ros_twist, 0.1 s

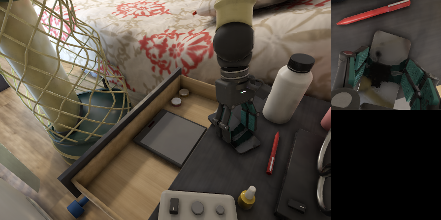R 580 -653 140, 7 -31 -95, -97 -23 0, 72. Camera 349 -961 562, 9 71 -70, 98 -19 -6

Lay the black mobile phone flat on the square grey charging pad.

twist: {linear: {x: 0.001, y: -0.003, z: 0.014}, angular: {x: 0.00, y: 0.00, z: 0.00}}
gripper: {position: 0.060}
